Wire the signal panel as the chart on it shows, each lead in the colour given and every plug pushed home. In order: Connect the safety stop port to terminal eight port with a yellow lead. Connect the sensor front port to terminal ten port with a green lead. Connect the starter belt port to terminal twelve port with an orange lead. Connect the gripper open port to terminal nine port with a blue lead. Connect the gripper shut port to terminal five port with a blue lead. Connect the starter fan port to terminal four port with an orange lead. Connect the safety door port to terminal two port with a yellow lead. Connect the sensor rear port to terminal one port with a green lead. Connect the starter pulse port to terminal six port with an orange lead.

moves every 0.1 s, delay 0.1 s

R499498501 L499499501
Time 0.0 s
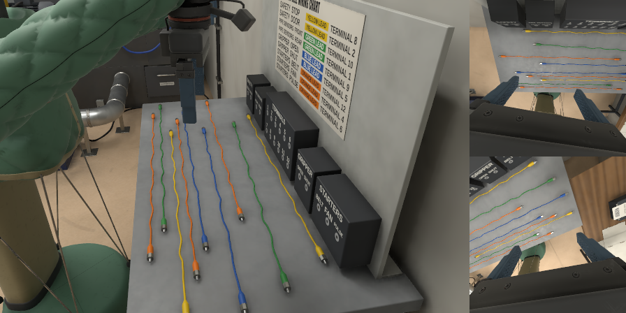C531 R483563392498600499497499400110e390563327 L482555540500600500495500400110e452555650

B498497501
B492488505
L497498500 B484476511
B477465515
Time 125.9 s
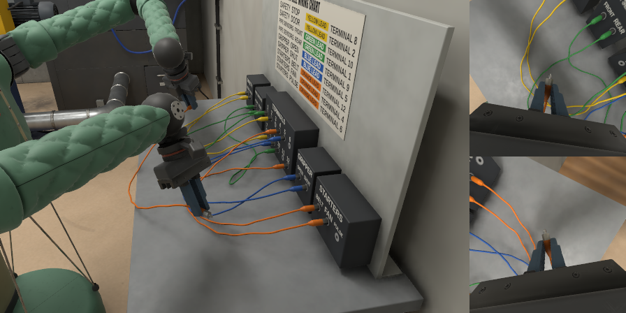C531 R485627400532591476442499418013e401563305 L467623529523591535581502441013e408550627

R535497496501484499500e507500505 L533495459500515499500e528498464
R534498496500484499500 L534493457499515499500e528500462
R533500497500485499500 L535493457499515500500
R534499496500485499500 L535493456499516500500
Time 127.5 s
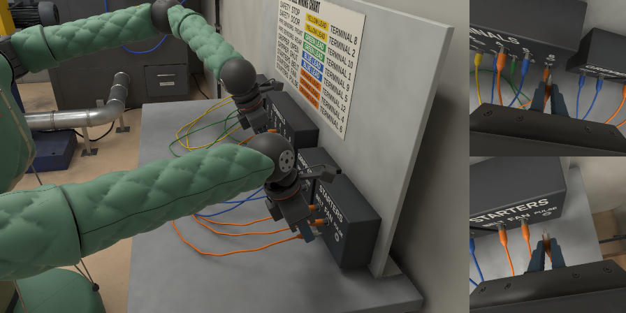C531 R539634390541591507517500401013e412568313 L525624465540591508517501401013e441555572

R499499501
hold
hold
hold
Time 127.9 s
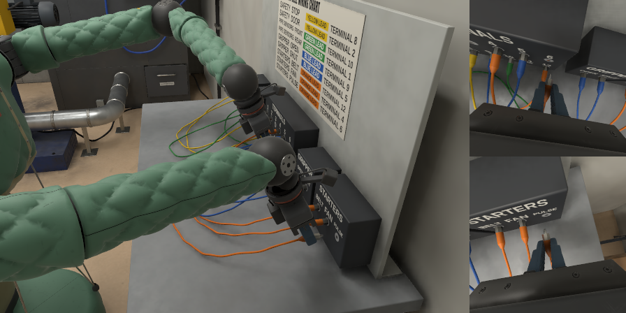C531 R539636390541591507517500401013e412569313 L526626464541591508516501401013e442556571

hold
hold
hold
hold
hold
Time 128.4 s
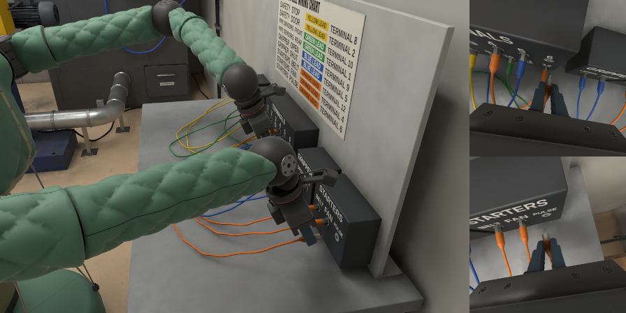C531 R539636390541591507517500401013e412569313 L526626464541591508517501401013e442556571

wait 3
R499497502 L499498502
hold
hold
R498498501
hold
R500498500 L499498501
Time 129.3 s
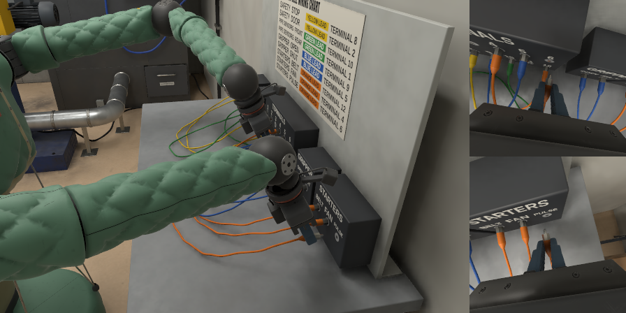C531 R539635390541591507517500401013e412568313 L526626465541591508517501401013e442556571

R506498498499499501500 L504497505
R512498496 L509496509
R513498498 L511497508
R511498501 L510497504
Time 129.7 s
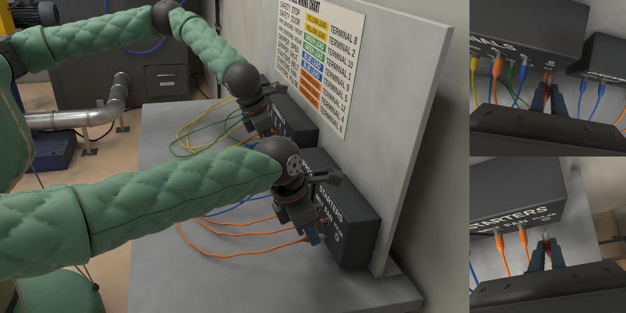C531 R542635389540591507518499402013e414569315 L528626466541591508517501401013e442556571

R510497502 L508497501
R509497502 L507498501
R509497502 L508498503
R511499503500499499500 L511499503
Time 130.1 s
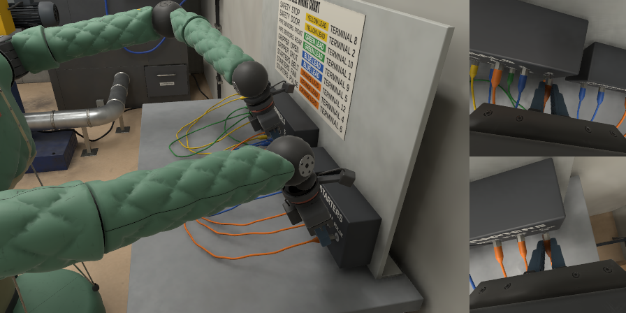C531 R546635389539592506517499401013e417569317 L531625467540591508517501401013e442557570

L512499503
L511499503
R501498502 L505498500
R499498502 L497498499
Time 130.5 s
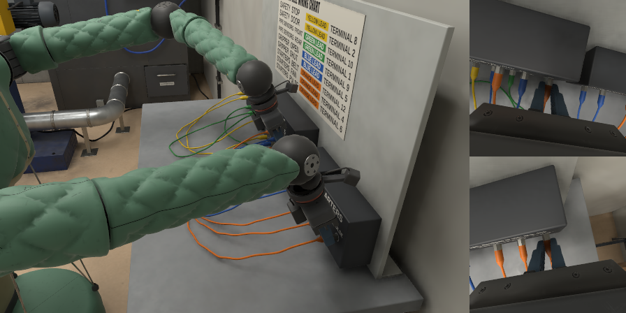C531 R548635389539592506518499402013e419569319 L533625468539592508517502402013e443558569

R498498502 L497498499499501498500
hold
hold
R499498502500499500515 L498498500499501500515
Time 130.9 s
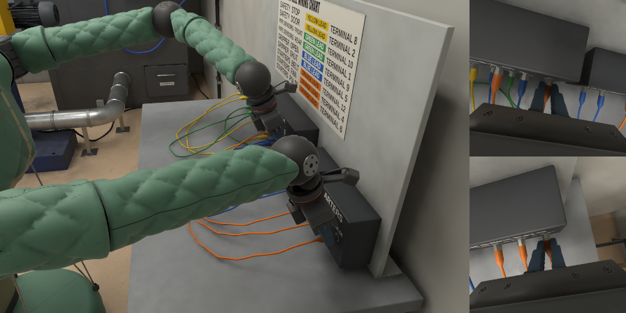C531 R548635389540592506518499402013e418569318 L533626468541591508517501401013e442558570

R499498502500499500514 L498498500499501500514
L498498500500500500500
hold
L498498500
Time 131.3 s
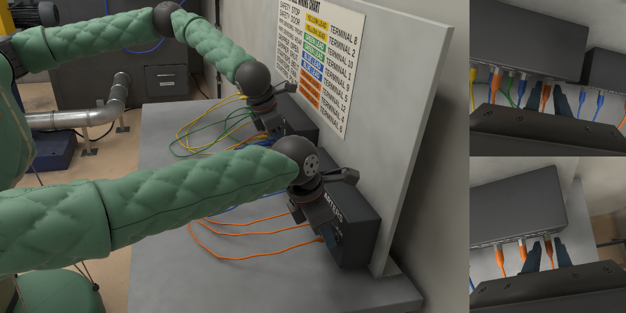C531 R548635389540592506518499402027e418569318 L533626468541591508517501401027e442558570

hold
R495492501 L494492501
R489482499500500500505 L488483500
R480471496500500500503e492491494 L479475497500500500503
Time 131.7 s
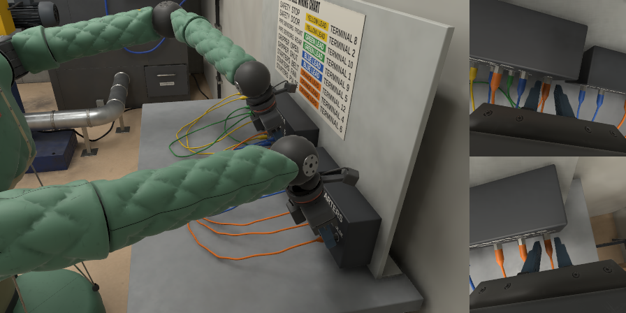C531 R548635389540592506518499402027e417569318 L533625467541591508517501401027e442557570

R471466493 L471473494
R464463492500500500503 L463474492500500500508
R462464493 L460476492
R461464495500500500522 L458478493500500500517
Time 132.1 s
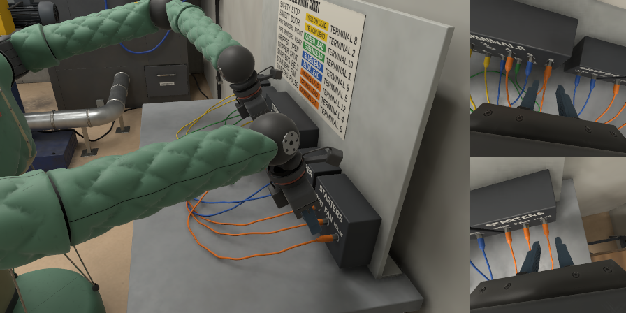C531 R536622386540591506518499402030e408564310 L521614465541591508517501401035e440550573

R459465496 L457478494
R461468496500500501517e478495486 L460479496500500500517
R466472497e483495490 L466483497
R473478498500500501516 L474487497500500501516
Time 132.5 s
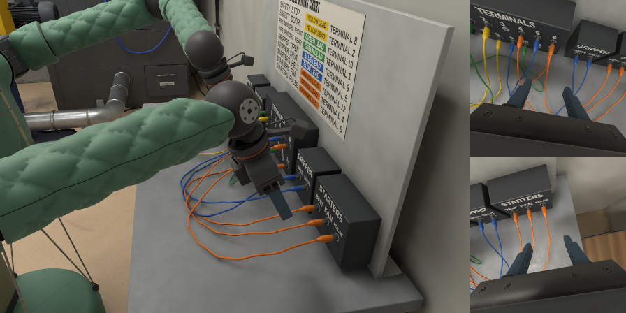C531 R520607384540591506518499402069e396562302 L504605462542590508516501401069e436543577

R481485499 L483490498
R490492500 L491494499
R495495501 L496497500
L498498501
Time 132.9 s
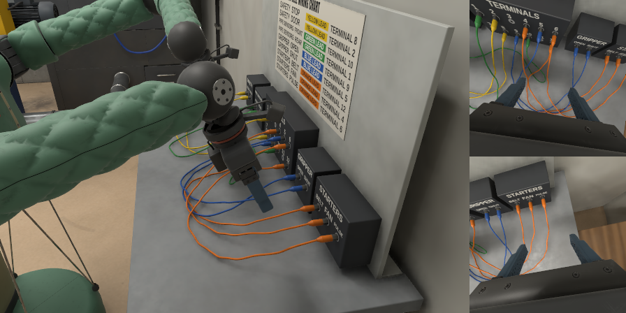C531 R512601383540592507518499402085e391561299 L496601460541591508516501401085e435541577

hold
hold
hold
hold
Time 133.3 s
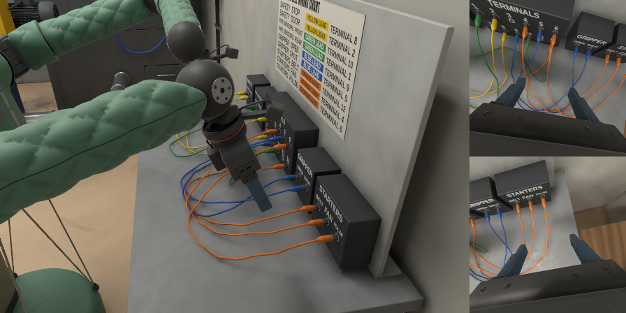C531 R511601383540592507518499402085e391561299 L496601460541591508516501401085e435540577

hold
hold
hold
hold
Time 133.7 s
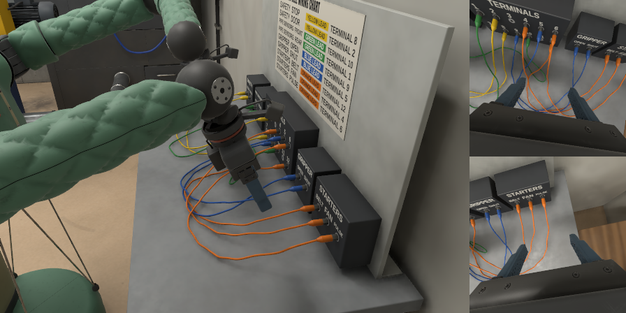C531 R511601383540592507518499402085e391561299 L496601460541591508516501401085e435540577

done
